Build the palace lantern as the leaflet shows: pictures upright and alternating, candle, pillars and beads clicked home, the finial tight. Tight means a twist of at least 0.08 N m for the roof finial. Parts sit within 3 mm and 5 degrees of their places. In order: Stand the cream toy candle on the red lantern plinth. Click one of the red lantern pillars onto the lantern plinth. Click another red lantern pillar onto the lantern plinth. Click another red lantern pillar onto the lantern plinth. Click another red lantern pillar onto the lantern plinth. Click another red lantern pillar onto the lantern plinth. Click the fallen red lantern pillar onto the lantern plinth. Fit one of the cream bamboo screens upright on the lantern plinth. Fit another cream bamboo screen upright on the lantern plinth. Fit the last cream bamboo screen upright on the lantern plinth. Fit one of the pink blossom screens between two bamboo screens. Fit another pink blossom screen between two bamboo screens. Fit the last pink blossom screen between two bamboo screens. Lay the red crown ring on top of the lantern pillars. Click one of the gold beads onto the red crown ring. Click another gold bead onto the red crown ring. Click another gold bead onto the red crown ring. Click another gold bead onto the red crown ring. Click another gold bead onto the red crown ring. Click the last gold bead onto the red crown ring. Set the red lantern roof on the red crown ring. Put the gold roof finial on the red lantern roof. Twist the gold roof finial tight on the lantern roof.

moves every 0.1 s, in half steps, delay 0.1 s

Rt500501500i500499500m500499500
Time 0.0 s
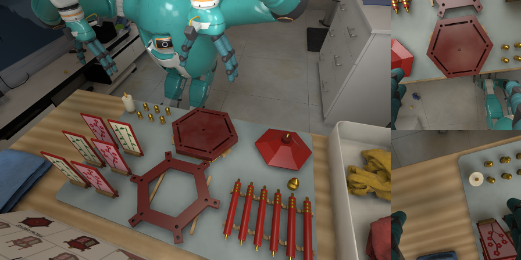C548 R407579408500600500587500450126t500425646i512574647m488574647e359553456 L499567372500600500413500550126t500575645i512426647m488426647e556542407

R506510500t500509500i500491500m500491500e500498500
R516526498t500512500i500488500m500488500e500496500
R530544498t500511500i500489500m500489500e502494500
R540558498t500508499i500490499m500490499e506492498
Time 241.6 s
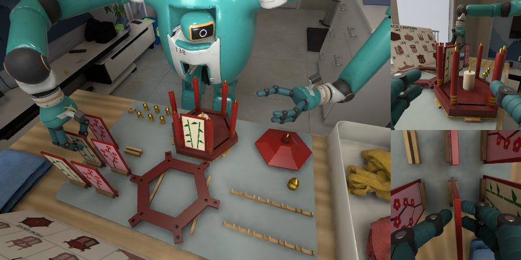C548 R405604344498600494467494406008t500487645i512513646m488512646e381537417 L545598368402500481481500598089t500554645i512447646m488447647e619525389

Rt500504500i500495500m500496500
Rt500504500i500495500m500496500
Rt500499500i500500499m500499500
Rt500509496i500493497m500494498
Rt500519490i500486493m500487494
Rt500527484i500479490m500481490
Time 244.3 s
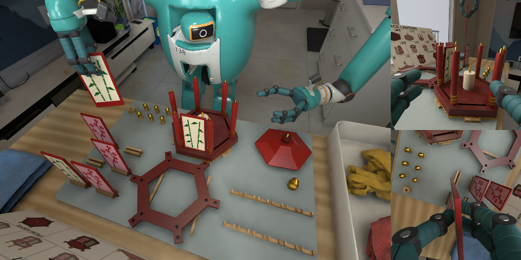C548 R437554362500600494514494401000t500492645i512508646m488508646e386511418 L545598368402500481481500598089t500554645i512447646m488447647e619525389

R591494553500466498500
R593498553502466498500
R593500553502466500500e536488474
R593502553502466500500
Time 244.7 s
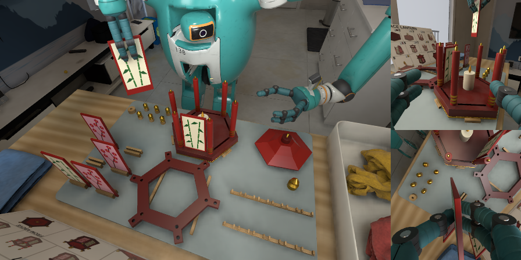C548 R454553372502600494536494407000t500492645i512508646m488508646e390510415 L545598368402500481481500598089t500554645i512447646m488447647e619525389

R595502553500466500500
R593502551500468498500
R587502549500470498500
R560508535502478498500
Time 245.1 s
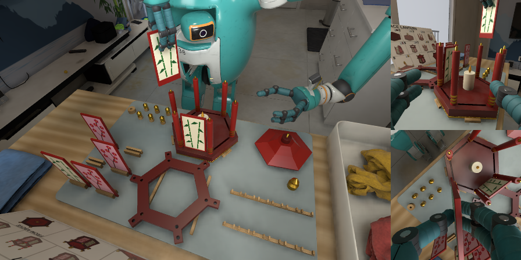C548 R474553384503600495558494419000t500492645i512508646m488508646e400508408 L545598368402500481481500598089t500554645i512447646m488447647e619525389

R532512518502488500500
R512512506
R504508502
R500504500500500498500
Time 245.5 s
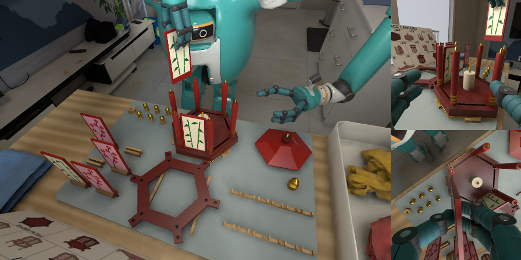C548 R481556387504600496564495424000t500492645i512508646m488508646e406508404 L545598368402500481481500598089t500554645i512447646m488447647e619525389

hold
hold
hold
R498506500
R498514500498500498500
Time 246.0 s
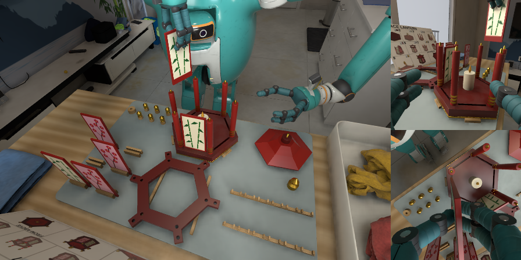C548 R481556387504600496564494424000t500492645i512508646m488508646e406509404 L545598368402500481481500598089t500554645i512447646m488447647e619525389

R498530500
R498546500498500498500
R498562500e490528496
R498574500
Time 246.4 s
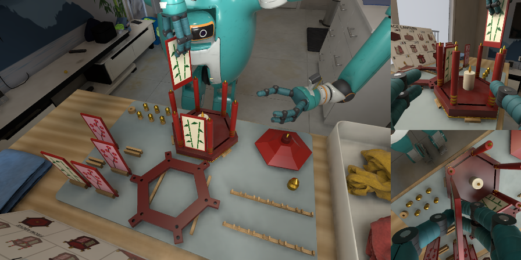C548 R481562387506600495564492424000t500492645i512508646m488508646e404512404 L545598368402500481481500598089t500554645i512447646m488447647e619525389

R500580500
R502580500
R502578500
R500576502
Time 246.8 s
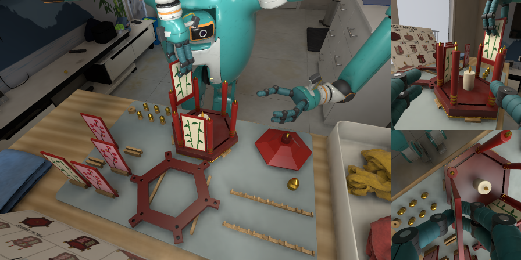C548 R481579387506600495564492424000t500492645i512508646m488508646e403521402 L545598368402500481481500598089t500554645i512447646m488447647e619525389

R500562500
R500544500
R500530500
R500522502
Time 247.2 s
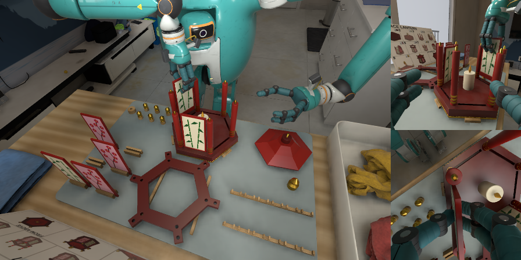C548 R481592387506600495564492424000t500492645i512508646m488508646e404529401 L545598368402500481481500598089t500554645i512447646m488447647e619525389

R500514502
R500508500
hold
hold
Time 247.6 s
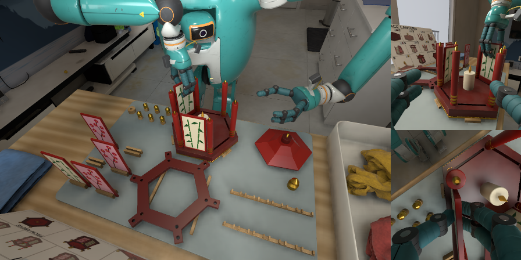C548 R481596387506600495564492424000t500492645i512508646m488508646e404532401 L545598368402500481481500598089t500554645i512447646m488447647e619525389

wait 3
Rt500523486i500479489m500480489
hold
R500502498500502500500
hold
R500504500
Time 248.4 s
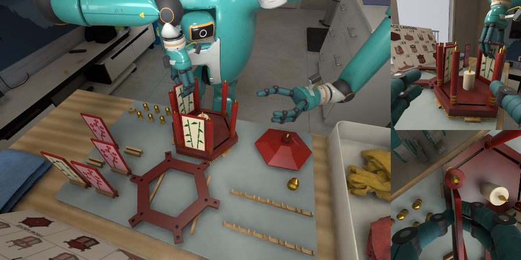C548 R481596387506600494564492423000t500492645i512508646m488508646e404532401 L545598368402500481481500598089t500554645i512447646m488447647e619525389

hold
R500504502
R500506500
R500508500
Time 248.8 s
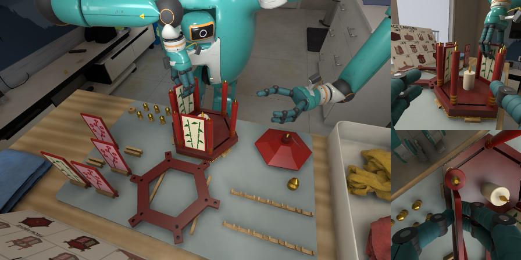C548 R481597387506600494564492423000t500492645i512508646m488508646e404532401 L545598368402500481481500598089t500554645i512447646m488447647e619525389

R500510500
R500510500
R500510500
R500508500
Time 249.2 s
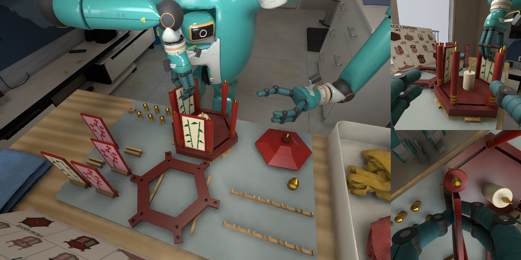C548 R481599387506600494564492423000t500492645i512508646m488508646e404533401 L545598368402500481481500598089t500554645i512447646m488447647e619525389

R500506500
R500504500
R500504500
hold
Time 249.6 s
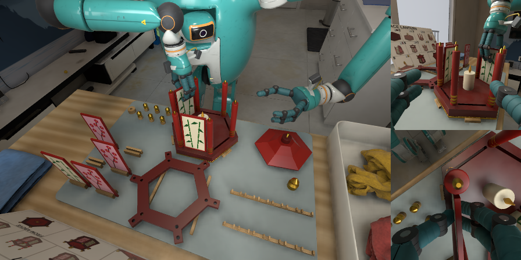C548 R481600387506600494564492423000t500492645i512508646m488508646e404534401 L545598368402500481481500598089t500554645i512447646m488447647e619525389

R500502500
R500502500
hold
R500500500
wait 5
Rt500513494i500488495m500488495
R502500498t500501500i500499500m500499500
Rt500499500i500501500m500501500
Rt500498500i500502500m500502500
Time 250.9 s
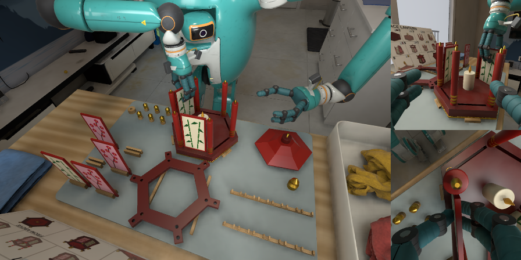C548 R481600387506600494564492423002t500490645i512509647m488509646e404534400 L545598368402500481481500598089t500554645i512447646m488447647e619525389

Rt500499499
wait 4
Rt500492501i500509500m500508500
hold
Rt500493501
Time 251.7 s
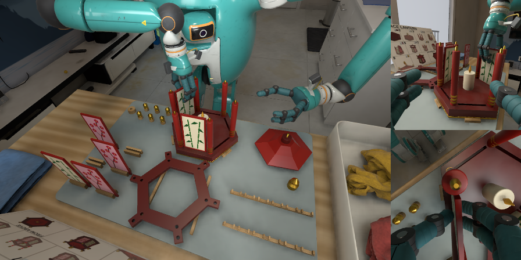C548 R481600387506600494564492423007t500488645i512512647m488512646e404534400 L545598368402500481481500598089t500554645i512447646m488447647e619525389

hold
Rt500498500
Rm500501500
hold
hold
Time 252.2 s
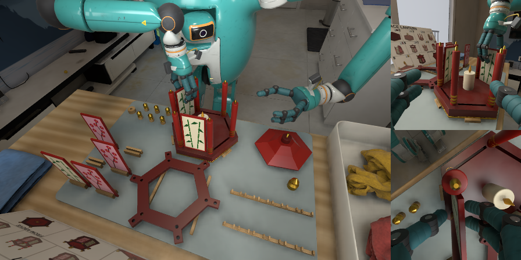C548 R481600387506600494564492423022t500480646i512519647m488519646e404534400 L545598368402500481481500598089t500554645i512447646m488447647e619525389

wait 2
R500488500
R500466500
R500440500
R500420500
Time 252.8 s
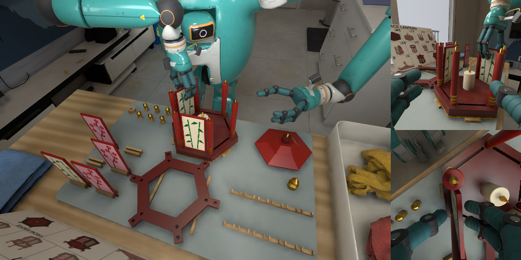C548 R481593387506600494564492423022t500480646i512519647m488519646e404530401 L545598368402500481481500598089t500554645i512447646m488447647e619525389

R488420492500504500500
R468440478500514500500
R448464461502524500500
R429484447502532500500
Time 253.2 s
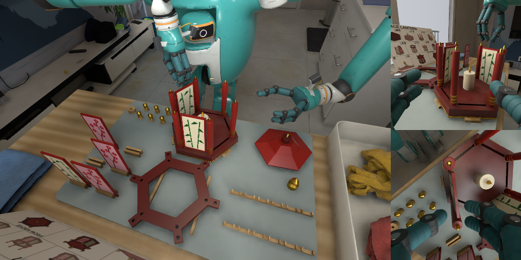C548 R476581384506600494558492419022t500480646i512519647m488519646e401524403 L545598368402500481481500598089t500554645i512447646m488447647e619525389

R417496441500536500500
R415498439500538500500
R417498439500540502500e468494526
R417498439502540502500
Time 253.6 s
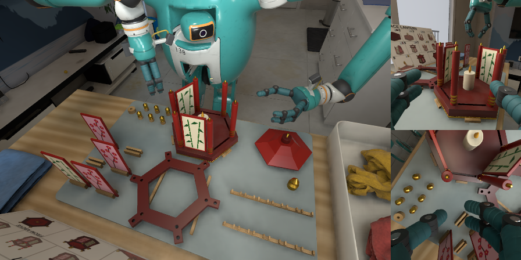C548 R457579369504600493531493405022t500480646i512519647m488519646e390523411 L545598368402500481481500598089t500554645i512447646m488447647e619525389

R417496439500538502500
R417498441500538502500
R417500441500536502500
R417504439500532500500
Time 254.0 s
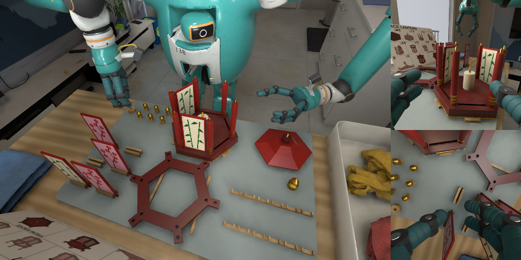C548 R439579356501600494503494400022t500480646i512519647m488519646e387524414 L545598368402500481481500598089t500554645i512447646m488447647e619525389

R415508437500528500500
R415512437500522502500e504504496
R415514437500520502500
R415512435498520502500
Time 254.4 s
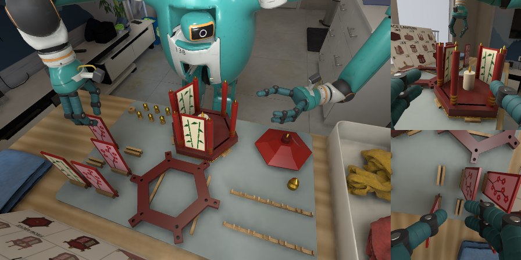C548 R423581344500600495487495401022t500480646i512519647m488519646e387525413 L545598368402500481481500598089t500554645i512447646m488447647e619525389

R415516435498520502500
R417514435498520502500
R429524445500518500500
R452542461500512500500
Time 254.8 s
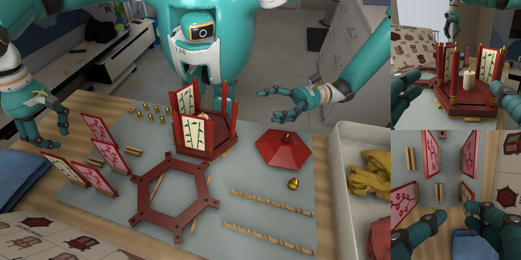C548 R405584331499600495472495404022t500480646i512519647m488519646e392528408 L545598368402500481481500598089t500554645i512447646m488447647e619525389

R472560478498506502500
R490570490
R498568496
R502554498
